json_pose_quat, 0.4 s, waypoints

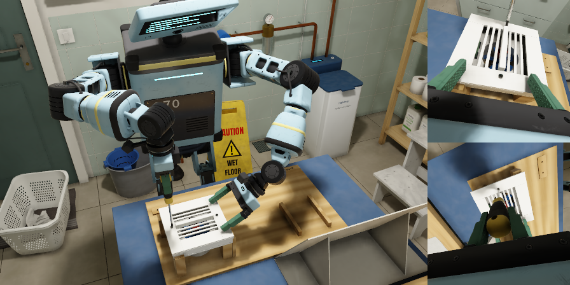R 533 -114 291, 0 1 -100, -100 3 0, 32. L 526 32 131, 6 -85 -52, -100 -7 0, 109. Base. Camera 1322 -148 988, -79 17 -59, 24 97 -3
{"right": {"position": [0.533, -0.114, 0.291], "rotation": [0.002, -0.695, 0.719, 0.004], "gripper": 0.032}, "left": {"position": [0.526, 0.032, 0.131], "rotation": [0.333, 0.638, -0.596, 0.356], "gripper": 0.109}, "base": [0.000, 0.000, 0.000]}

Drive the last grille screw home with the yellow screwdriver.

{"right": {"position": [0.531, -0.116, 0.292], "rotation": [0.000, -0.930, 0.369, 0.004], "gripper": 0.000}, "left": {"position": [0.526, 0.033, 0.124], "rotation": [0.330, 0.642, -0.597, 0.351]}, "base": [0.000, -0.001, 0.000]}
